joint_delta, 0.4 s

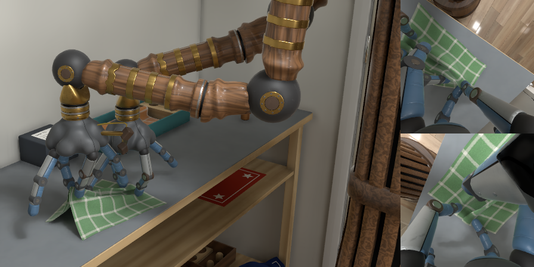R joints -59 37 16 39 -8 -76 52, 485 310 20, -4 0 -100, 100 -6 -4, 41, tips 0 -30 179, 146 0 158, 0 30 179, -146 0 157. L joints -1 -1 33 100 -1 -101 -38, 445 492 79, -4 1 -100, -99 9 4, 0, tips 0 -9 174, 116 0 177, 0 -27 174, -116 0 177. Torso joints 609. Base. Camera -531 1216 700, 61 -70 -37, -75 -67 3

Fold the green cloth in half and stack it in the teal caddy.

R485477501539507483506491t500509500i500500500m500499500r500500500 L500495500504503500500500t500477482i500500500m500533479r500500500 B500500500
